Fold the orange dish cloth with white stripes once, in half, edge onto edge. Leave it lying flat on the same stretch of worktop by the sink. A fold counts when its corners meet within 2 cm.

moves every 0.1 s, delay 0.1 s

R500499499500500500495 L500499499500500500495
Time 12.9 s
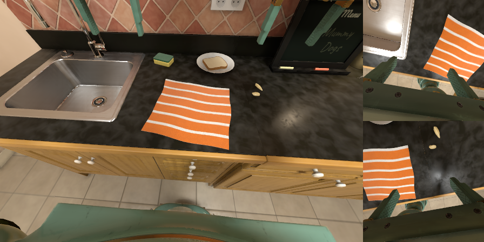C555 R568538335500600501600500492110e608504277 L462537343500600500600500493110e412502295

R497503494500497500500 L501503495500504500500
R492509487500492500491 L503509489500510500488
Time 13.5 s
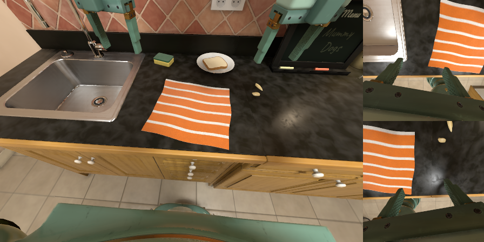C555 R561546325501600501599499516085e612508276 L464545335500600500594500465085e408506295

R475533462499472500500 L508535469499535500500
R476536463499470501487 L508537470499537500487
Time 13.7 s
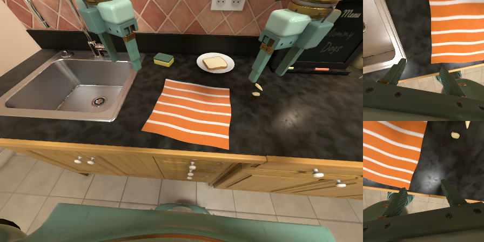C555 R556553317501600501593499536073e614511276 L466552328500600501582500443073e404511295

R476539464499468501500 L508540471499539500500e492539507
R478539466499468501489e498531512 L507540473499538500489
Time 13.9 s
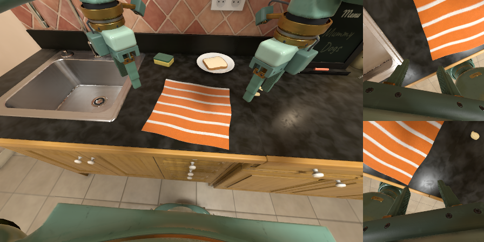C555 R551561309500600501583499556060e616516277 L468560322500600500562500422060e402518296

R480538470499469500500e496532513 L506539476499537500500
R483537474499471500491e495532512 L506538479500536500491
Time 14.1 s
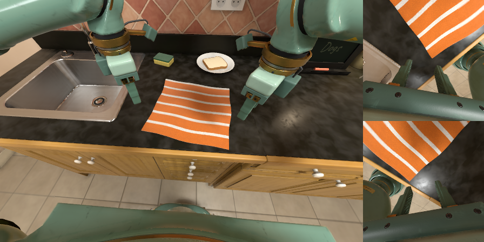C555 R546570302500600501567499574049e615522280 L469569316500600500537500407050e401527298

R486534478499474500500e495531510 L505535482500532500500
R489531482500476501496 L504532485500529500495
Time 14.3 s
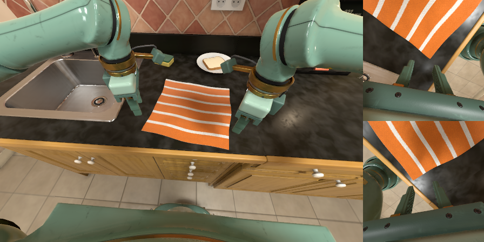C555 R543578297500600500549500587040e614529283 L470578312500600500511500401041e401535299

R492525487500481501500 L503526489500524500500
R494519490500485500500 L502520492500518500500
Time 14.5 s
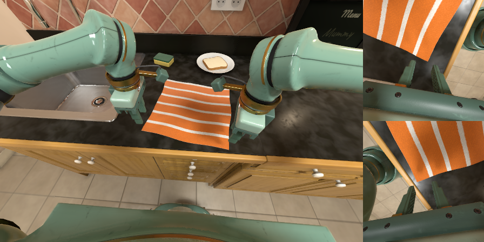C555 R540584293500600500534500594036e613536285 L471584309500600500490500400036e401542299

R496512494500490500500 L501512495500511500500
R498505497
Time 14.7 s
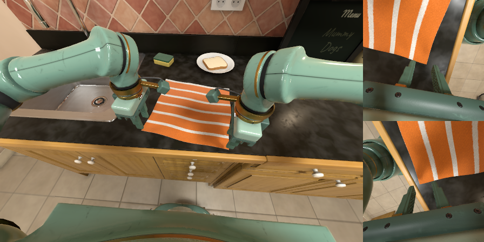C555 R539588291500600500524500597036e612540285 L471588308500600500479500402036e401547299

hold
hold
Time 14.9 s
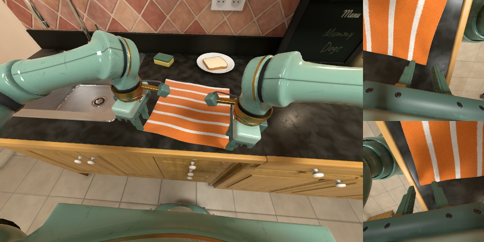C555 R539589291500600500523500597036e611542286 L471589308500600500477500403036e402548299

L500500500
R499503499 L500503500
R498507499 L500507499
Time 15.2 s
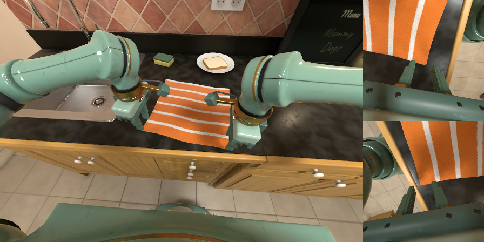C555 R539589291500600500523500597036e611542286 L471589308500600500477500403036e402548299

R498514498 L500514499
R499519499 L499520499
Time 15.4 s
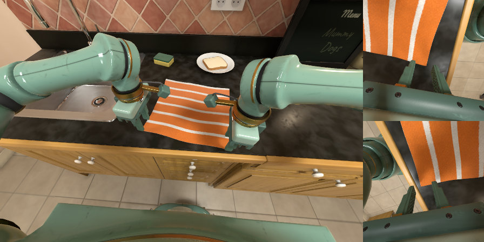C555 R539590291500600500523500597036e611543286 L471590308500600500477500403036e402549298

R499518499 L500518499500501500500
R500512499 L500511499
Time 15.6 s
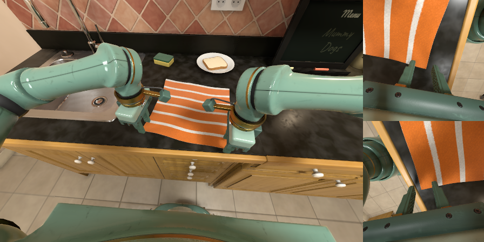C555 R538595291500600500523500597036e611546286 L471595308500600500477500403036e401553298

R500505499 L500505499
hold
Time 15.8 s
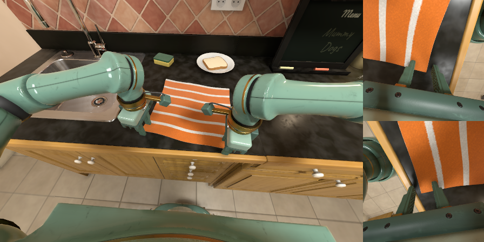C555 R538597291500600500523500597036e611548285 L471597308500600500476500403036e401555297

L500501500
hold
hold
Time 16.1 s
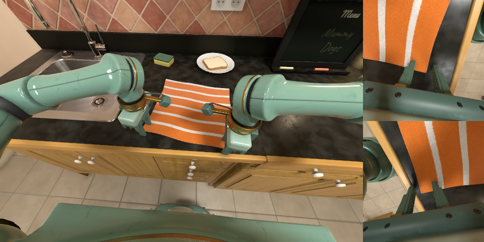C555 R538597291500600501523499597036e611548286 L471598308500600501476501403036e401555297

L500503500
L500505500
L500506500
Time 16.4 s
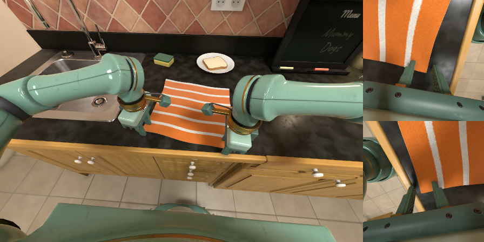C554 R538597291500600501523499597037e611548286 L471598308500600501476501403035e401555297

hold
hold
R500503501499500500489 L500504501498500500491
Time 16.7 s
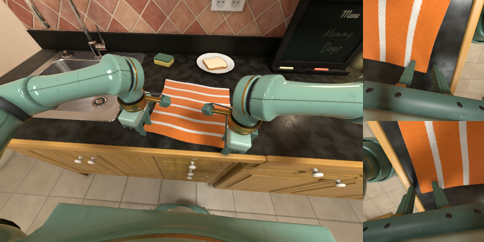C554 R538597291500600501523499597037e611548286 L471598308500600502476502403035e401556297

R501503502499500500479 L500503502498500500481
R501503501 L501502501
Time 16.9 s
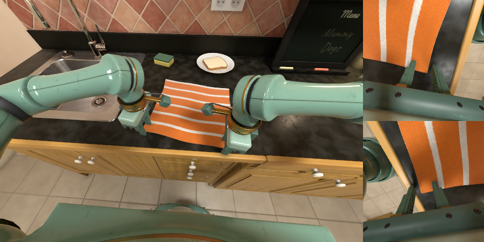C554 R538597292500600501523499597026e611548286 L471598308500600501476501403026e401556297

R501503501499501500492 L501502501499500500492
R501503502 L501503502
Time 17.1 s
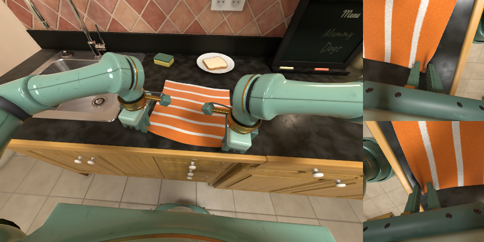C554 R538597292500600501523499597016e611548286 L471598309500600501476501403016e402555297

R501503503499500500500 L500503502499500500495
L500503502
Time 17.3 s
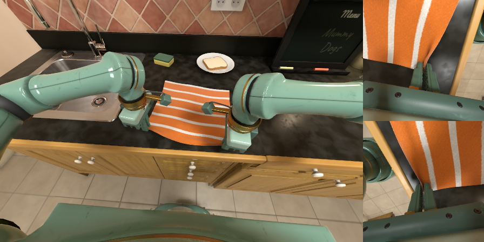C554 R538597292500600501523499597006e611548286 L472598309500600501476501403007e402555298

R501503503 L500503502
R501502502 L500502502
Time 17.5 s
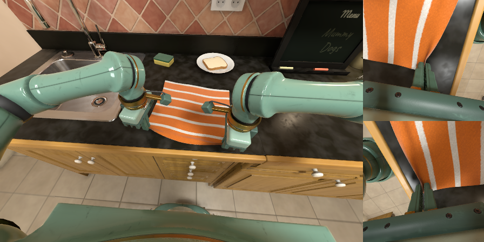C554 R538597293500600500523500597006e611548286 L472598309500600500476500403002e402555298

R501501502 L500501502
R502495504500500500495 L501495505501500500500
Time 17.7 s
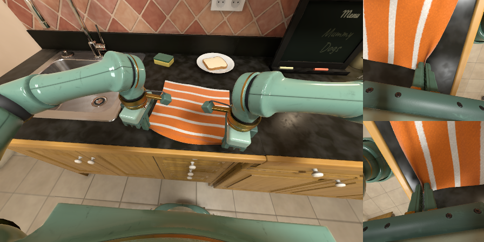C554 R538597293500600500523500597006e611548286 L472598310500600500476500403002e402555298

R503487508501500500500 L502487509
R504478516503500499500e500487501 L503477515502500499500e505488506
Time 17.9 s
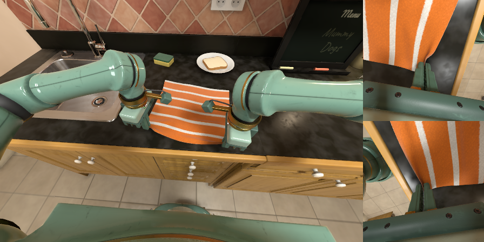C555 R539596293500600500523500597002e611547285 L472597310500600500476500403002e402555298

R505471523504500499500 L505471522504500499500e508485507
R506469531505500499500 L508469531505500499500e513483510
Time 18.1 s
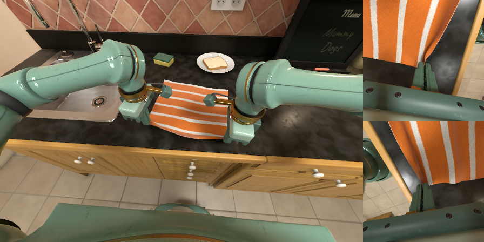C555 R540592297500600502523498597002e611544285 L472592313501600502476502403002e403552299

R508471537506500498500 L509470537506500499500
R509475539506500498500 L510474539507500498500
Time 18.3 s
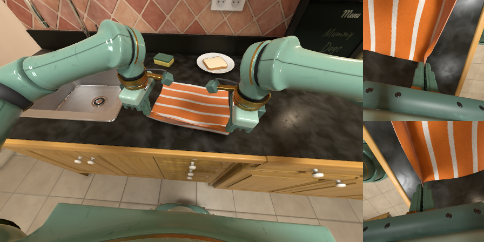C555 R541585303501600506523494597002e611540286 L474586320501600505476505403002e406548301

R508479537506500499500 L509479537507500498500
R506486529505500499500 L507486529506500499500
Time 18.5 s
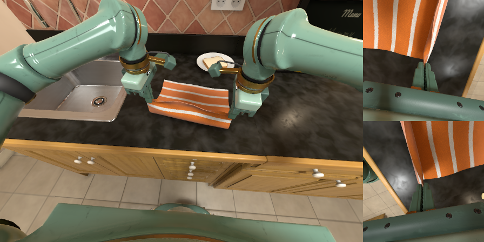C555 R543579312502600509523490597002e610537286 L476580328503600509477510403002e409545303

R505492522504500499500 L505491522504500499500
R503496512 L503496512
